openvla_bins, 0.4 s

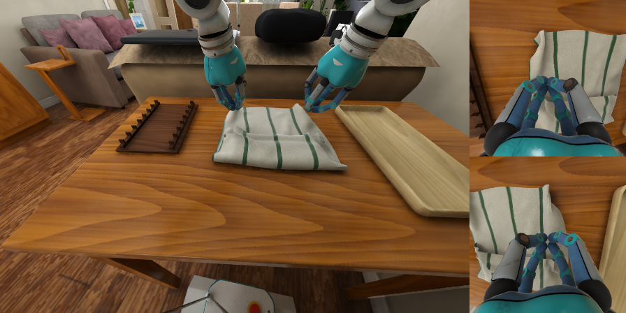R 189 -124 379, -14 48 87, 62 72 -30, 6, tips 0 -10 123, 10 0 123, 0 9 123, -10 0 123. L -1 -132 389, 21 49 84, 70 -68 22, 3, tips 0 8 123, 8 0 126, 0 -8 126, -8 0 126. Base. Head 10 45. Camera 240, 0 -71 -71

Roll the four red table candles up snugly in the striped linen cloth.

125 94 162 130 142 114 61 128 121 128 135 128 128 128 135 128 121 128 128 133 95 162 129 111 146 41 128 133 128 133 128 127 128 123 127 123 128 127 128 128 128 128 128
